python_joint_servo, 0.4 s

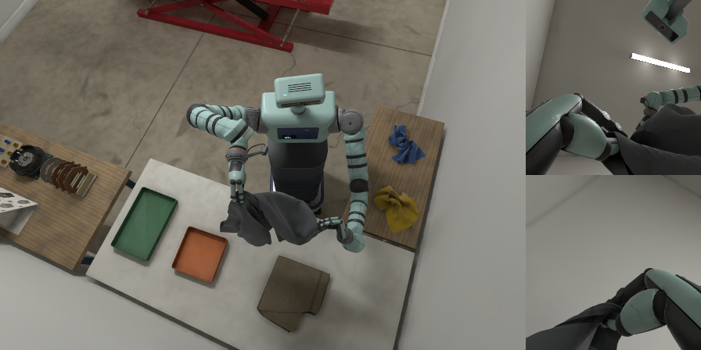R joints 153 65 -96 82 -130 71 -138, 542 -166 767, 78 2 -63, 63 -5 78, 0, tips 12 34 105, 18 40 105, 3 40 105. L joints 57 20 -8 64 -38 92 40, 536 91 453, 4 -93 37, 44 -31 -84, 0, tips 13 -34 105, 18 -42 105, 3 -37 105. Torso joints 269. Base. Camera 770 -8 1580, -35 -11 -93, -5 99 -10
right.servo_j([2.663, 1.140, -1.678, 1.428, -2.265, 1.232, -2.417])
right.gripper.move(0.000)
right.move_thumb(0.012, 0.034, 0.105)
right.move_index(0.018, 0.040, 0.105)
right.move_middle(0.003, 0.040, 0.105)
left.servo_j([0.991, 0.343, -0.138, 1.122, -0.671, 1.609, 0.695])
left.gripper.move(0.000)
left.move_thumb(0.013, -0.034, 0.105)
left.move_index(0.018, -0.042, 0.105)
left.move_middle(0.003, -0.037, 0.105)
torso.move(0.269)
base.move(0.000, 0.000, 0.000)

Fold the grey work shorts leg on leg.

right.servo_j([2.618, 1.304, -1.657, 1.605, -2.239, 1.189, -2.382])
right.move_thumb(0.017, 0.069, 0.084)
right.move_index(0.014, 0.017, 0.092)
right.move_middle(0.004, 0.028, 0.098)
left.servo_j([1.059, 0.436, -0.139, 1.163, -0.617, 1.450, 0.925])
left.move_thumb(0.018, -0.068, 0.084)
left.move_index(0.015, -0.020, 0.092)
left.move_middle(0.005, -0.027, 0.098)
